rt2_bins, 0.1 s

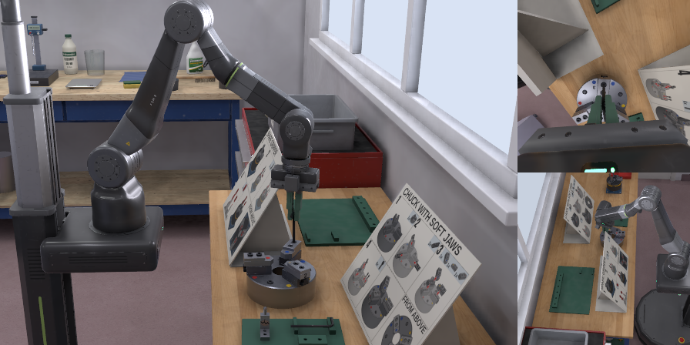R 520 -198 177, 0 -2 -100, 94 -33 0, 6. Base. Camera 333 -1647 805, 6 94 -33, 100 -6 1

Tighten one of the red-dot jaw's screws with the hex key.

0 128 129 128 125 128 127 255 128 128 128
